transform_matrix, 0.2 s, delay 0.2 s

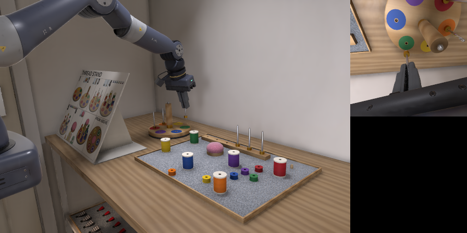R 766 35 112, 31 2 -95, -7 100 -1, 4. Base. Camera -19 -650 333, 70 67 -25, 68 -73 -5
matrix: -0.949 -0.075 0.307 0.766 -0.073 0.997 0.018 0.035 -0.308 -0.005 -0.951 0.112; gripper: 0.004
base: 0.000 0.000 0.000

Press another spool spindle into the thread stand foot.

matrix: -0.943 -0.137 0.305 0.782 -0.131 0.991 0.039 0.090 -0.307 -0.003 -0.952 0.103; gripper: 0.000
